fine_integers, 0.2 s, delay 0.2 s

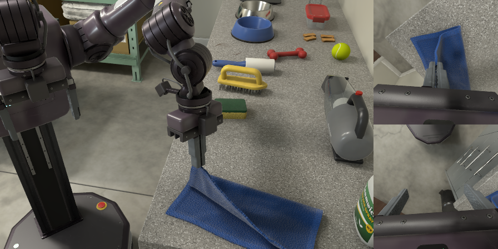R 375 13 1111, 0 0 -100, 0 100 0, 110. L 557 259 1024, 22 -5 -97, -14 99 -9, 3. Camera 977 -53 1527, -65 44 -62, 55 83 1
37530,1307,111112,2,-31400,32,11000,55686,25866,102372,-2228,29162,-1046,254

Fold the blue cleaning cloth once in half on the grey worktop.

37558,1364,111095,1,-31408,14,11000,56418,20507,96681,-2244,29150,-1230,0
